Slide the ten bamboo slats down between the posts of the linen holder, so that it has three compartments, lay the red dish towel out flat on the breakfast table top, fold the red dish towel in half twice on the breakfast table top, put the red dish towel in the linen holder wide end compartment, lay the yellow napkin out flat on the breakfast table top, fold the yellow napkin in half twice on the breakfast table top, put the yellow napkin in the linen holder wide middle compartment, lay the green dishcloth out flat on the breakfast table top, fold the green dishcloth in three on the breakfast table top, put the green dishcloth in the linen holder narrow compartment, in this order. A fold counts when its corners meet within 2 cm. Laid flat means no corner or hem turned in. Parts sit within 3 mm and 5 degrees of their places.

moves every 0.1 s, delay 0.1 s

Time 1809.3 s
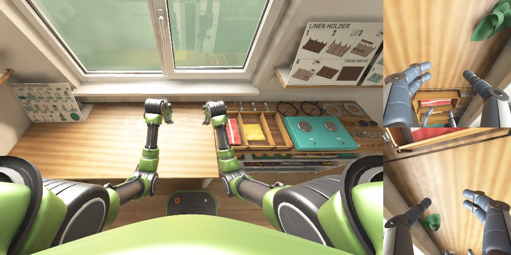C558 R521670376484598515493514401060t500461645i512538646m488538646e551650272 L465664375517598514495487599061t500540646i512462647m488462647e451650272 E500558

B502561499
B503557500
B502553500
B502548500
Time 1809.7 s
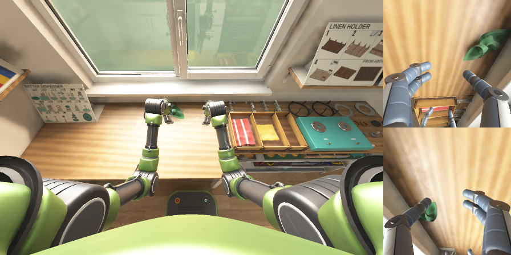C558 R521670376484598515493514401060t500461645i512538646m488538646e551650273 L465664375517598514495487599061t500540646i512462647m488462647e450650272 E500558

B501542499
B502535499
B501529500
B501523500
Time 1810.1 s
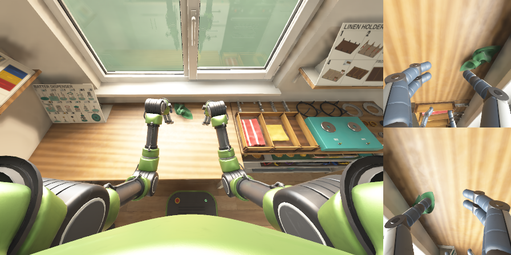C558 R521669376484598515493514401060t500461645i512538646m488538646e550650273 L465664375517598514495487599061t500540646i512462647m488462647e449650272 E500558

B500517500
B501510500
hold
hold
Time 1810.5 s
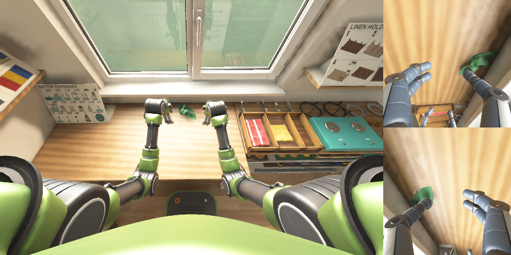C558 R521670376484598515493514401060t500461645i512538646m488538646e548650273 L465664375517598514495487599061t500540646i512462647m488462647e448650272 E500558

hold
hold
hold
hold
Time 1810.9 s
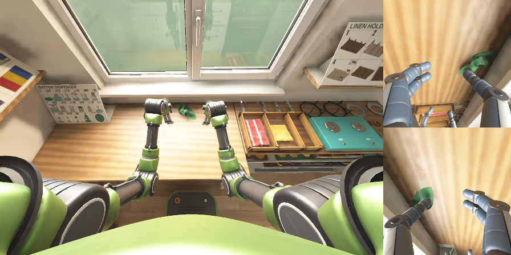C558 R520670376484598515493514401060t500461645i512538646m488538646e547650273 L464664375517598514495487599061t500540646i512462647m488462647e446650272 E500558

R499500499 L499501499
R500506499e500506501 L500506499e500506501
R501515499e500515501 L501514499e500515501
R501525499e500523500 L501524499e500523501
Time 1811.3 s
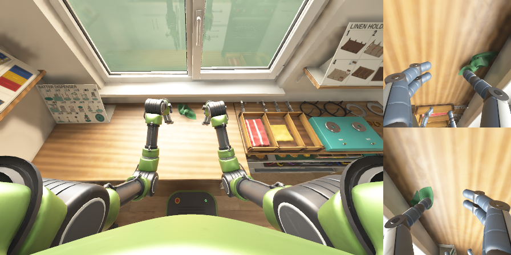C558 R521670376484598515493514401060t500461645i512538646m488538646e547650273 L464665375517598514495487599061t500540646i512462647m488462647e447650272 E500558

R500531499e500527500 L500530499e500527500
R500532499e500528499 L500533499e500528499
R500529499e500528500 L500530499e500528500
R500522499e499527503 L500523499e500527503
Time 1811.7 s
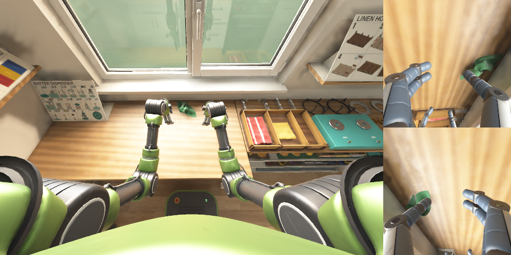C558 R521671376484598515493513401060t500461645i512538646m488538646e547649272 L464666375517598514495487599061t500540646i512462647m488462647e447649272 E500558

Re499519503 Le500519504
hold
hold
hold
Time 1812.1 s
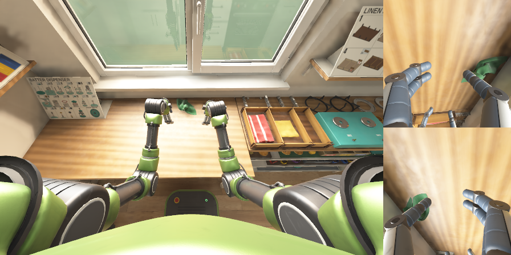C558 R521669376484598515493514401060t500461645i512538646m488538646e547650273 L464664375517598514495487599061t500540646i512462647m488462647e447650272 E500558

R500502502 L502500501
R500504505501500500500 L503501504501499499500
R499506510502501501500 L506502510501498499500
R499507514503501501500 L508503515502497498500
R499508517503502501500 L510503517502497498500
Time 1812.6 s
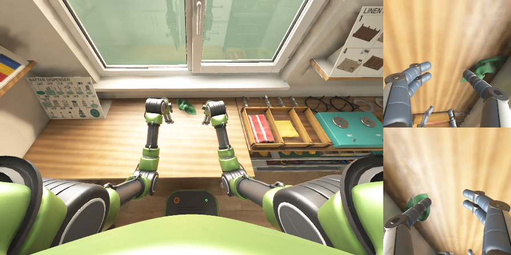C558 R520670378484597515492514401060t500461645i512538646m488538646e547650273 L465665376517597514495487599061t500540646i512462647m488462647e447650273 E500558

R499509519504502501500 L511503517502497497500
R498510519504502501500 L511503517502497498500
R497510519504501501500 L510503518502496497500
R497510519504501501500 L510503518503496498500
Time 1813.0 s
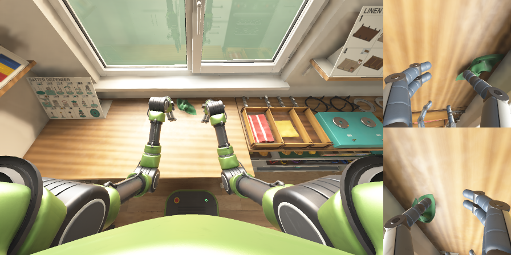C558 R520673384483597519490518402060t500461645i512538646m488538646e547649275 L468666382519597516491485598061t500540646i512462647m488462647e448649276 E500558

R497510518504501501500 L510503518503496497500
R498508514503502501500 L510503515
R498506510 L508502511
R499503506502501500500 L505501506501499499500
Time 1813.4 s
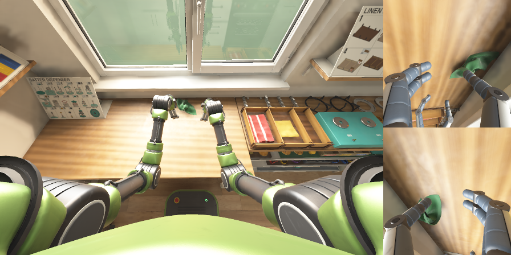C558 R519677390482596523489521403060t500461645i512538646m488538646e546648278 L472667388521596520487483598061t500540646i512462647m488462647e449647280 E500558

hold
hold
hold
hold
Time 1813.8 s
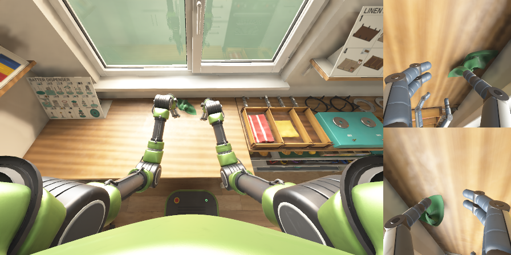C558 R519678392482595524488522403060t500461645i512538646m488538646e546648279 L473667389522595521486482597061t500540646i512462647m488462647e450647281 E500558

Rt500489500i500486500m500485500
hold
Ri500486500m500486500
hold
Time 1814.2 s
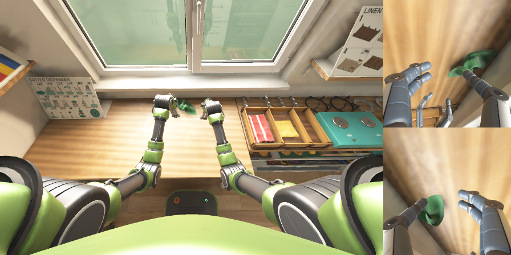C558 R519678392482595524488523403058t500452645i512527646m488526647e546648279 L473667389522595521485482597061t500540646i512462647m488462647e450647281 E500558

hold
hold
Rm500499500
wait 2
R494502501501499499500 L498499498
R487505504501499497500 L496499497500499500500
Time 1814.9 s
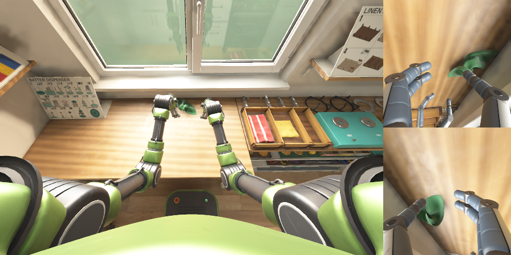C558 R519678392482595524488523403054t500450645i512521646m488521647e546648279 L473667389522595521486482597061t500540646i512462647m488462647e450647281 E500558

R476509507503498494500 L491499495500499499500
R469511510503498492500 L488500493
R465513511504497490500 L485500491499499498500
R466513512505497490500 L484500490499498498500
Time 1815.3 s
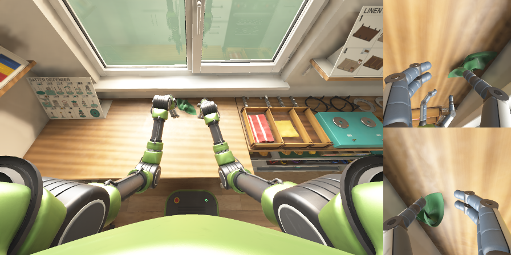C558 R513680394486596526491525404054t500450645i512521646m488521647e543647280 L471667389522595521485482597061t500540646i512462647m488462647e449648280 E500558

R469514511505497490500 L484499491
R473514510505497490500 L484499491500498499500
R477515509505498492500 L486499493500499499500
R480515509505498495500 L489499495500499499500
